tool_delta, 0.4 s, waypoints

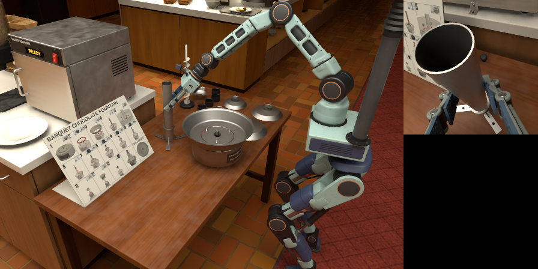R -147 720 1364, -67 74 -7, -10 0 99, 44. Base. Camera 923, 1 54 84, 100 -1 0

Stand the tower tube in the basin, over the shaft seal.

R500500500500500500486 B500500500
